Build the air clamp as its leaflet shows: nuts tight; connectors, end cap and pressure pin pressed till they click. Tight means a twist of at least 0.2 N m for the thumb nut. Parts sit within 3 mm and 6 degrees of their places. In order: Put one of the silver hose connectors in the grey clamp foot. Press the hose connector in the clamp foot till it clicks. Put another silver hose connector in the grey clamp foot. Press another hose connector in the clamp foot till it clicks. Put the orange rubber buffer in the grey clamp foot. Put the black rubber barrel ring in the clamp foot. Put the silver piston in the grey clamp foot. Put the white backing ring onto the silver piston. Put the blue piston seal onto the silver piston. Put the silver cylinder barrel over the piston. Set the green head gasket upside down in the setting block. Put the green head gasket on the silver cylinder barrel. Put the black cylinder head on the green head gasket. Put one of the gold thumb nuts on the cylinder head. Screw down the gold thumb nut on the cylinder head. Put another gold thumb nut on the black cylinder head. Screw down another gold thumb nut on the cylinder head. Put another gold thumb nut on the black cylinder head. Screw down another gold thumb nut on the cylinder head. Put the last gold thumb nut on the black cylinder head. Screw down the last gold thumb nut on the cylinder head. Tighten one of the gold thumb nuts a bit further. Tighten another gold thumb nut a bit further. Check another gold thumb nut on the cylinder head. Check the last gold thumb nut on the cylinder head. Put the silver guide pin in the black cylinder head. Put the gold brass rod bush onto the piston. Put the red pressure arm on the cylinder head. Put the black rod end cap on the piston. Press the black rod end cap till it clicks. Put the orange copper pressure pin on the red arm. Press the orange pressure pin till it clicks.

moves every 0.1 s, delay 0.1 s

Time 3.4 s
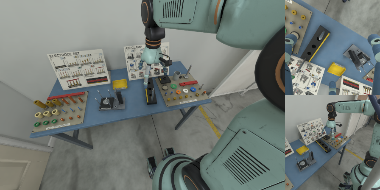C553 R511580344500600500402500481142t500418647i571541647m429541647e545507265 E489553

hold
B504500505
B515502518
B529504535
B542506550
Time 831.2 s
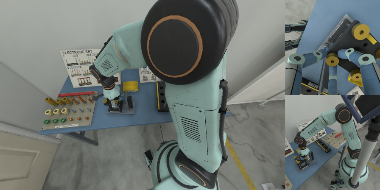C554 R458629328500600500488500599029t500477647i519511647m480513647e515517285 E476554

Ri502501500
R500500500500493500500
R500500501500473500500
R500500501500454500500
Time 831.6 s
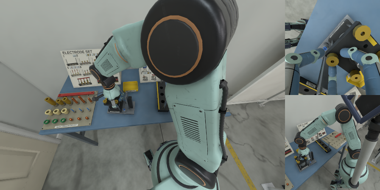C554 R458629328500600500470500595036t500474647i522513647m477513647e515517285 E476554

R500500500500446500500
R500500500500445500500
R500500500500445500500
R500500500499451500500
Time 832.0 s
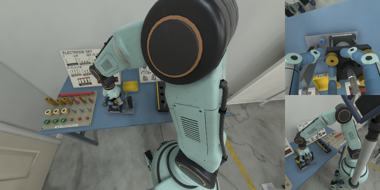C554 R458629328500600500415500552036t500474647i522513647m477513647e515517285 E476554

R500500499500472500500
R500500500500492500500
hold
R500500500
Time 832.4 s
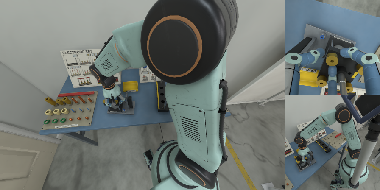C554 R458629328500600499402500520036t500474647i522513647m477513647e515517285 E476554

Rt500505500i495497500m505497500
hold
Rt500505500i495497500m505497500
Rt500505500i495497500m505497500
Rt500505500i495497500m505497500
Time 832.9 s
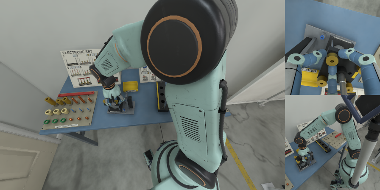C554 R458629328500600499402500520026t500479647i518510647m482511647e515517285 E476554

Rt500501500i495497500m506497500
Rt500504498i495497497m506496497
Rt500511495i487493492m514492492
R500500500500504500500t500517492i481489487m520488486
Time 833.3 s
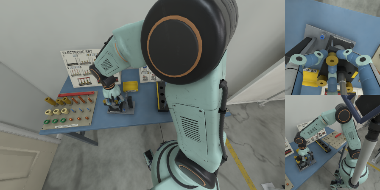C554 R458629328500600499402500520019t500481647i515508647m485509647e515517285 E476554

R500500500500516500500t500517491i480489487m521488486
R500499500500530500500t500516492
R500499500500543500500i480489488m520488487
R500499500500550500500
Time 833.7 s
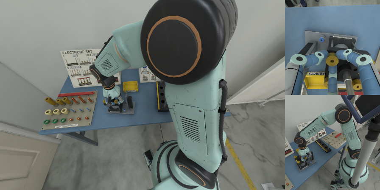C554 R458629328500600499414500550018t500482646i515508646m486509647e515517285 E476554

R500499500500552500500
R499499500500550500500
R499499499500539500500
R499499499500527500500
